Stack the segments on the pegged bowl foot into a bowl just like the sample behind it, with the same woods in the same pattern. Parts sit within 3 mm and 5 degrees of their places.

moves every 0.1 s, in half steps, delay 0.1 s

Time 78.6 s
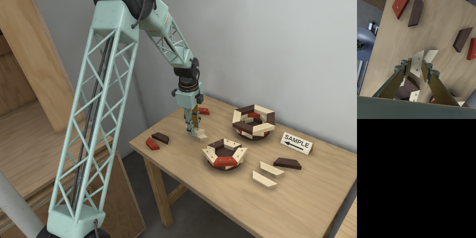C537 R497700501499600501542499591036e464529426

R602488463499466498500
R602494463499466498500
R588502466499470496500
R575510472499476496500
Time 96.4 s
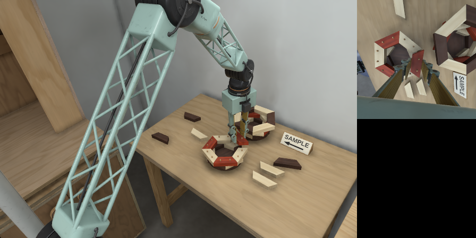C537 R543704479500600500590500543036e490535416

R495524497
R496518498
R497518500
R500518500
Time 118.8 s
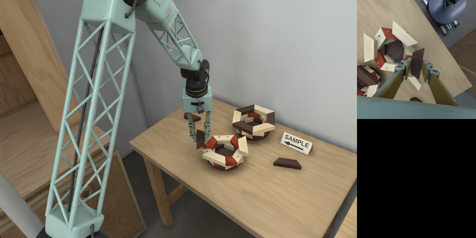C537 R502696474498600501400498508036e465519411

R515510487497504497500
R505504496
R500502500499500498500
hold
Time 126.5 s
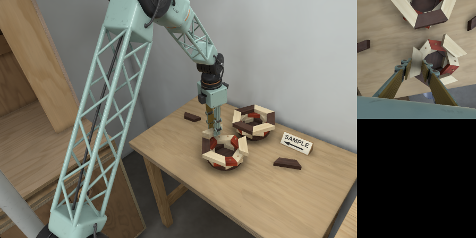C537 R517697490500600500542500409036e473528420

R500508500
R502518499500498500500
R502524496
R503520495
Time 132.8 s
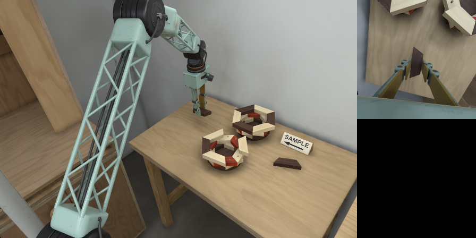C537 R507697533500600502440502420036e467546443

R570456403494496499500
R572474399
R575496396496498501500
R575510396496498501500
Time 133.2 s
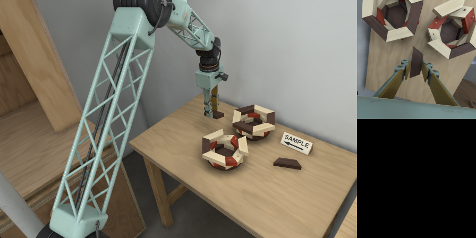C537 R521691513500600502441501419036e474536429

R574516398496496498500
R566516407
R556518423496498498500
R539518447
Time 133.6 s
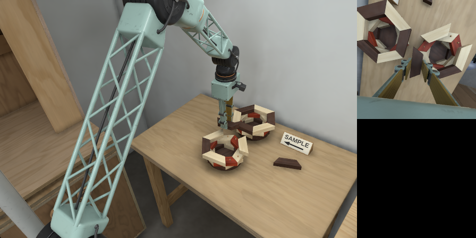C537 R535694493500600502443501418036e482533420

R524518467
R512510483
hold
hold
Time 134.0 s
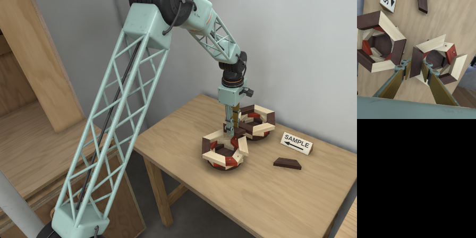C537 R538697489500600500443500418036e485533419

hold
R502510499
R500520497
R499524496
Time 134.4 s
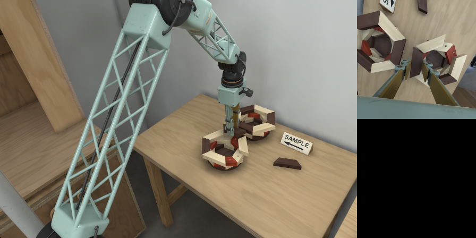C537 R538699488500600500443500418036e485534420

R495520494
R496516495
R499518498
R501516502
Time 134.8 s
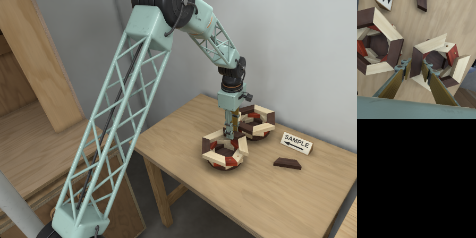C537 R538703487500600500443500418036e486536421

R501514502
R500508500
hold
hold
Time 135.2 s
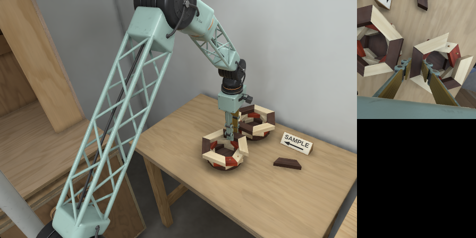C537 R538704488500600500443500418036e487537421

R500504500500502500516
hold
hold
hold
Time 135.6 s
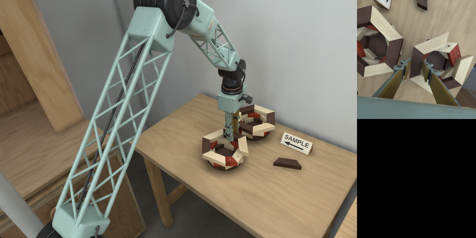C537 R538705488500600500443500418051e487537421

hold
hold
R500486500
R500460500
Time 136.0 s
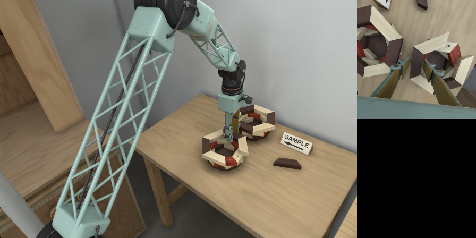C537 R538704488500600500443500418052e487536421

R520444486500496500500
R556446467500492500500
R587464449500490503500
R601476440500488503500
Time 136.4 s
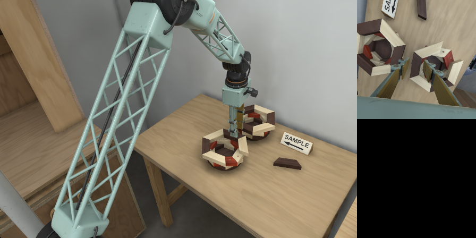C537 R548694482500600500447500415052e489532414

R602488439498486501500
R604496437499484498500
R602510442499484498500
R598526443499486498500
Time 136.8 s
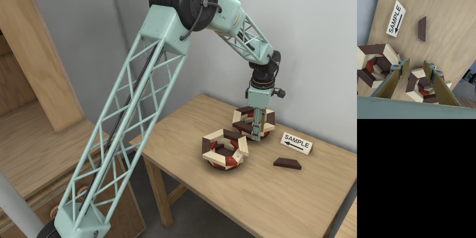C537 R569692469499600501456500410052e501535406

R592550448497488497500
R583568450499488496500
R571576457499490496500
R559572464499492496500
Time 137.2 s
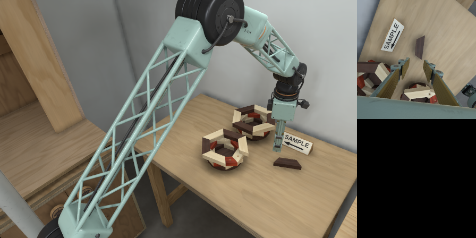C537 R586705459498600500464499407052e515545404

R544558474499494496500
R530542483
R516526492
R507512496
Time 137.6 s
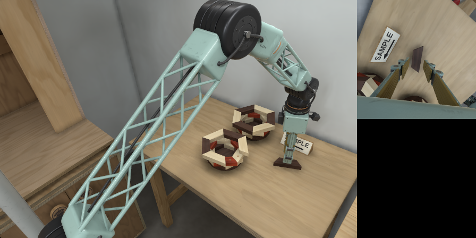C537 R593714455498600500467499406052e522552404

hold
hold
hold
R500520500
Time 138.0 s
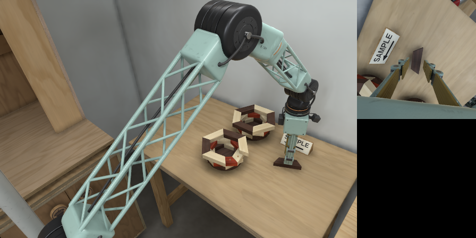C537 R594715455500600500467500406052e522552404

R500538500
R500546500
R500532500
R500518500
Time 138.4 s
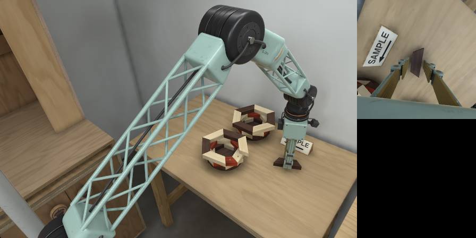C537 R594722455499600499467499406052e524556405

R500510500
hold
hold
R500502500502500499475
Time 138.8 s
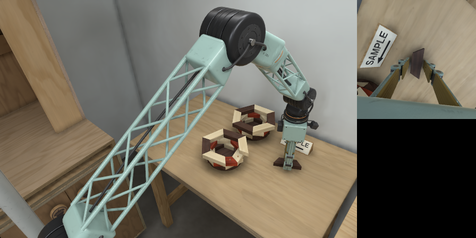C537 R594723455500600500467500406052e525557406

hold
R500500500
hold
hold
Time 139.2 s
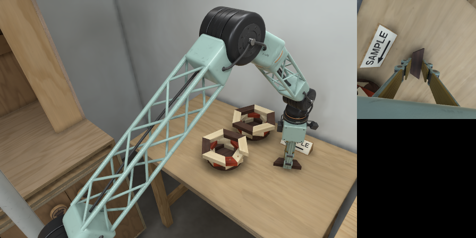C537 R594723455500600500467500406036e524557405

hold
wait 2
R500474500
R496446498
R475416498498494501500
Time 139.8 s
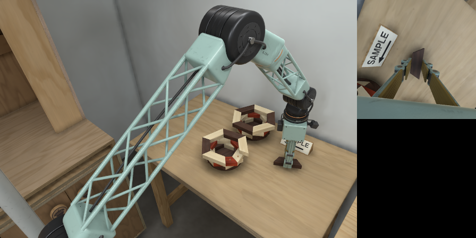C537 R594718454501600501467501406036e522553404

R452408498498486501500
R435404497498478501500
R428408495498472501500
R419424497498468504500
